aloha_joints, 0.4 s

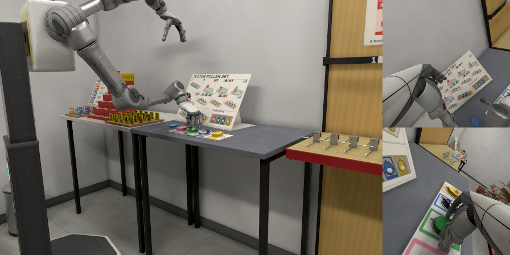R joints 32 2 -22 65 -20 -99 105, 670 -218 877, 5 3 -100, 18 -98 -2, 22, tips 15 21 123, 18 70 124, 7 48 68, -12 46 60. L joints 114 37 -89 78 -95 72 -112, 675 -40 1347, 0 0 -100, -100 0 0, 104, tips 9 10 133, 25 -112 135, 7 -113 135, -11 -113 131. Torso joints 893. Base. Camera -223 -1518 1196, 55 81 -19, 83 -56 -3
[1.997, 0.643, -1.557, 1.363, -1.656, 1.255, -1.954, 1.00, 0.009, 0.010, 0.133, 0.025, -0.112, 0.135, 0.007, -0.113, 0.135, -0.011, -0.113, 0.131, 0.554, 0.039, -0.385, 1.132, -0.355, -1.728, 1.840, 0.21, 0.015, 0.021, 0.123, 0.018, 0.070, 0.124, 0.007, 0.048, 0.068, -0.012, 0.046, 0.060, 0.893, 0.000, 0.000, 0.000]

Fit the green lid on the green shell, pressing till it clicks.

[1.997, 0.643, -1.557, 1.363, -1.655, 1.255, -1.954, 1.00, 0.009, 0.010, 0.133, 0.025, -0.112, 0.135, 0.007, -0.113, 0.135, -0.011, -0.113, 0.131, 0.554, 0.038, -0.385, 1.130, -0.355, -1.727, 1.841, 0.23, 0.015, 0.020, 0.123, 0.018, 0.071, 0.124, 0.007, 0.048, 0.068, -0.012, 0.046, 0.060, 0.893, 0.000, 0.000, 0.000]
